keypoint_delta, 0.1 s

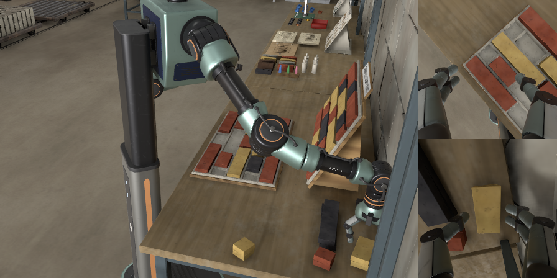R 461 878 974, 0 100 1, 86 1 -51, 64, tips 0 -41 145, 12 40 146, -12 40 146. L 123 781 1851, 32 91 27, 49 8 -87, 102, tips 0 60 146, 12 -59 147, -12 -59 147. Base. Camera 1791, 0 48 88, 100 0 0

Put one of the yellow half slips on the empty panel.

R500513500505500498497499502t500500500i500500500m500501500 L500500500502500496497499504t500500500i500500500m500499500 B500500500
